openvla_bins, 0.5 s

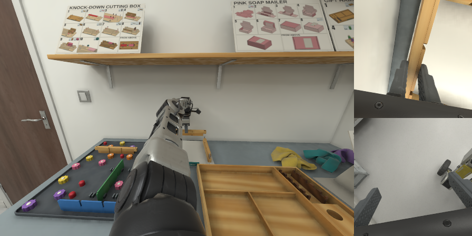R 279 290 -261, -26 96 -10, -84 -17 52, 110. L 64 84 813, 7 86 51, -6 52 -85, 17. Base. Head 80 18. Camera 448, 0 -95 -31

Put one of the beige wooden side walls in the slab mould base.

128 128 128 128 128 128 255 129 138 135 129 129 129 26 128 128 128 128 128
